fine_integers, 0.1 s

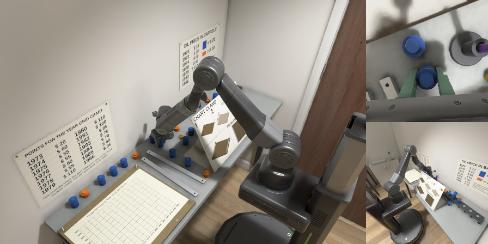R 653 87 11, 25 -7 -97, -26 -97 0, 33. Base. Camera -81 882 1011, 46 -63 -62, -80 -60 1
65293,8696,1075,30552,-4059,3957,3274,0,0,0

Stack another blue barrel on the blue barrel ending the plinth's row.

65086,8650,3384,30557,-4063,3974,30,9,-7,-3
